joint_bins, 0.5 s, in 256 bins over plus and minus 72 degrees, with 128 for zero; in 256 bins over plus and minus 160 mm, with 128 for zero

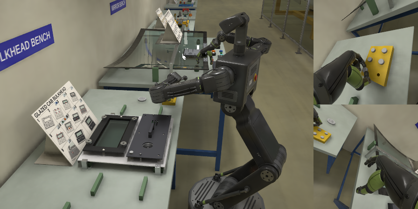R joints 84 99 -70 124 89 -65 16, 379 -398 197, 0 0 -100, 98 18 0, 81, tips 15 -1 125, 24 94 126, 7 95 125, -10 40 66, -21 40 59. L joints 73 26 -90 108 37 -70 68, 479 -4 26, 3 -1 -100, -93 36 -3, 5, tips 18 -32 106, 18 -61 108, 6 -44 66, -10 -41 59, -21 -40 53. Torso joints 426. Base. Camera -417 1529 846, 48 -76 -43, -85 -53 -1

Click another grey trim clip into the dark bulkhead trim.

128 128 128 128 128 128 128 214 128 128 128 128 128 128 128 128 128 128 128 128 128 128 128 130 128 130 130 131 126 127 4 128 127 128 128 128 128 128 128 128 129 127 128 128 128 128 128 128 128 128
